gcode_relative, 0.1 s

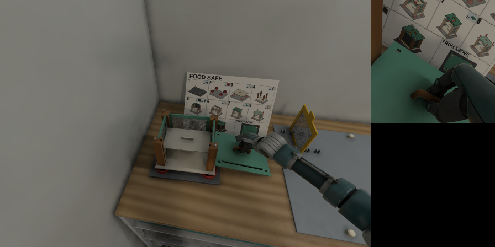R 558 -309 50, 6 19 -98, 96 -28 1, 0, tips 15 41 123, 24 50 125, 6 49 123, -10 40 65, -22 39 58. Base. Head -6 47. Camera 132 -14 717, 67 -7 -73, -10 -99 0

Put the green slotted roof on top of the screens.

G91 G1 X0.0 Y0.0 Z0.0 A0.0 B0.0 C0.0 S0.1
M100 (thumb) -0.1 -0.5 1.0
M100 (ring) 0.0 0.0 -1.2
